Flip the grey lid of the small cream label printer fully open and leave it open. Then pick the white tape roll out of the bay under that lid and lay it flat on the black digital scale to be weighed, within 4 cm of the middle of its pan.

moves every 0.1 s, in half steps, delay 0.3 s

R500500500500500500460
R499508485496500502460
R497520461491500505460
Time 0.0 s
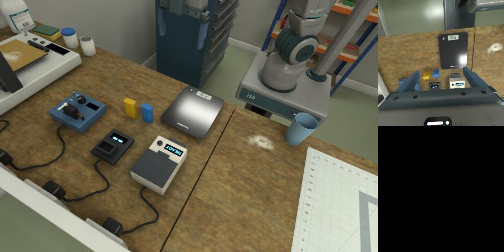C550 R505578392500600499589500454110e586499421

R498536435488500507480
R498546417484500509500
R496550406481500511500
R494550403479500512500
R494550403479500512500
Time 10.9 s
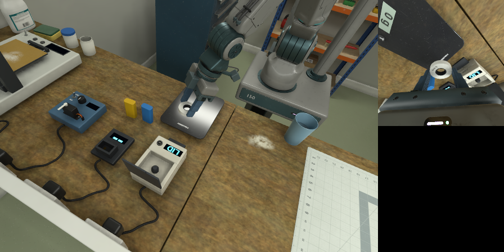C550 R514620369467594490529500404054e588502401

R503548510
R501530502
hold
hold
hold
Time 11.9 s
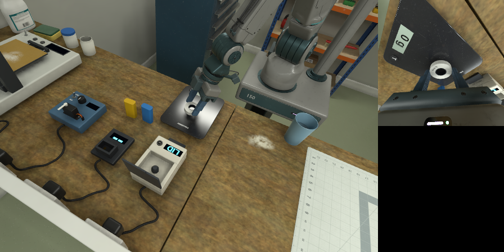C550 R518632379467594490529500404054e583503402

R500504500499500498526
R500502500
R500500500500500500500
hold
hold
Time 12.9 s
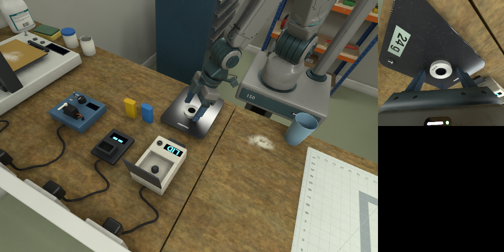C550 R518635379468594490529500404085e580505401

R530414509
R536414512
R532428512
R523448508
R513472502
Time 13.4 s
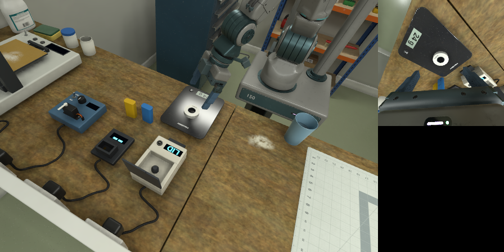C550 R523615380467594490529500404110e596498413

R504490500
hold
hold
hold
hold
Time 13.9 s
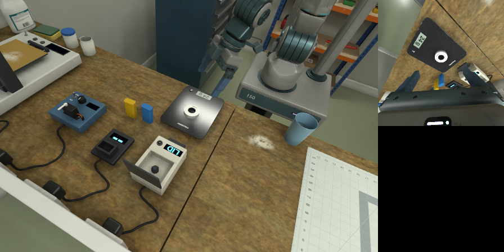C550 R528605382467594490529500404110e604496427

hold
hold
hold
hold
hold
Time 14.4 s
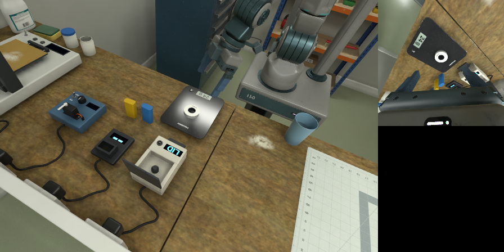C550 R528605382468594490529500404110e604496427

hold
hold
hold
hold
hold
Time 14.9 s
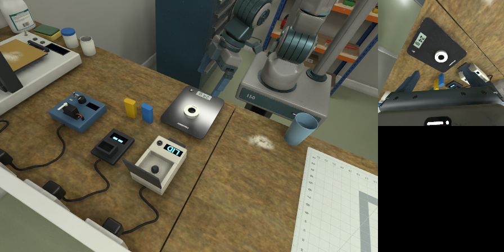C550 R528605382468594490529500404110e604496427

done
